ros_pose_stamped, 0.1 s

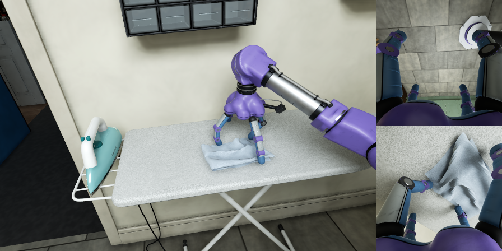R 656 -384 899, 4 -2 -100, 59 81 0, 99, tips 0 -35 179, 137 0 163, 0 83 179, -122 0 173. L 444 406 1081, 0 0 -100, 0 -100 0, 195, tips 0 110 179, 110 0 179, 0 -110 179, -110 0 179. Camera 360 209 1357, 58 -63 -52, -76 -65 -7
right_pose: {position: {x: 0.6562, y: -0.3844, z: 0.8990}, orientation: {x: 0.311, y: 0.950, z: -0.005, w: 0.022}}
right_gripper: {position: 0.0985}
right_thumb: {thumb_x: 0.0000, thumb_y: -0.0349, thumb_z: 0.1786}
right_index: {index_x: 0.1366, index_y: 0.0003, index_z: 0.1632}
right_middle: {middle_x: -0.0002, middle_y: 0.0832, middle_z: 0.1790}
right_ring: {ring_x: -0.1218, ring_y: 0.0000, ring_z: 0.1727}
left_pose: {position: {x: 0.4437, y: 0.4056, z: 1.0805}, orientation: {x: 1.000, y: 0.000, z: 0.000, w: 0.000}}
left_gripper: {position: 0.1954}
left_thumb: {thumb_x: 0.0000, thumb_y: 0.1098, thumb_z: 0.1788}
left_index: {index_x: 0.1099, index_y: 0.0000, index_z: 0.1788}
left_middle: {middle_x: 0.0000, middle_y: -0.1099, middle_z: 0.1788}
left_ring: {ring_x: -0.1099, ring_y: -0.0001, ring_z: 0.1788}

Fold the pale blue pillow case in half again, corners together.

right_pose: {position: {x: 0.6560, y: -0.3840, z: 0.8971}, orientation: {x: 0.311, y: 0.950, z: -0.005, w: 0.021}}
right_gripper: {position: 0.1075}
right_thumb: {thumb_x: 0.0000, thumb_y: -0.0351, thumb_z: 0.1785}
right_index: {index_x: 0.1365, index_y: 0.0003, index_z: 0.1633}
right_middle: {middle_x: -0.0002, middle_y: 0.0922, middle_z: 0.1790}
right_ring: {ring_x: -0.1217, ring_y: 0.0000, ring_z: 0.1727}
left_pose: {position: {x: 0.4440, y: 0.4056, z: 1.0804}, orientation: {x: 1.000, y: 0.000, z: 0.000, w: 0.000}}
